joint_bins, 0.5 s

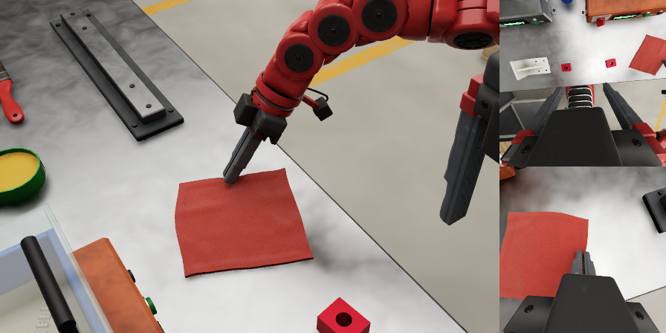R joints 11 12 22 10 49 -20 -24, 588 -553 866, 47 -14 -87, -39 -92 -6, 2. L joints 8 35 -22 3 12 -38 41, 625 -95 1200, 0 0 -100, 0 -100 0, 80. Torso joints 826. Camera 880 23 1518, -35 -62 -70, -85 53 -5

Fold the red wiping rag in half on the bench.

83 116 146 140 95 126 193 3 130 128 127 129 128 127 129 255 128
